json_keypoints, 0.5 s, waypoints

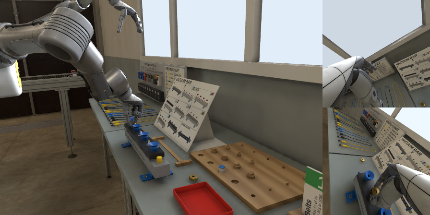R 519 -308 97, 0 -1 -100, 89 46 0, 12, tips 15 31 134, 16 69 135, 7 48 68, -11 46 61. L 674 -30 506, 0 0 -100, -100 0 0, 104, tips 9 10 133, 25 -112 135, 6 -113 135, -11 -113 131. Camera 85 -1242 415, 51 82 -24, 84 -54 -5
{"right": {"points": [519.1, -307.5, 216.5, 505.2, -315.5, 96.6, 533.5, -300.8, 96.5], "thumb": [15.3, 30.8, 133.9], "index": [16.5, 69.4, 134.8], "middle": [7.0, 48.5, 68.0], "ring": [-11.1, 46.0, 60.6]}, "left": {"points": [673.8, -30.2, 625.8, 611.8, -30.0, 505.9, 735.5, -30.0, 505.7], "thumb": [8.8, 9.9, 133.1], "index": [24.9, -112.5, 134.8], "middle": [6.5, -112.6, 135.3], "ring": [-11.4, -113.2, 131.3]}}

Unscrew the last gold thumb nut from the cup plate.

{"right": {"points": [519.6, -307.7, 216.7, 512.1, -314.3, 96.7, 527.8, -301.9, 96.7], "thumb": [15.3, 33.3, 132.8], "index": [16.6, 67.4, 134.1], "middle": [7.0, 48.4, 68.0], "ring": [-11.6, 46.4, 60.6]}, "left": {"points": [674.1, -29.8, 625.7, 612.1, -29.6, 505.8, 735.8, -29.6, 505.5]}}
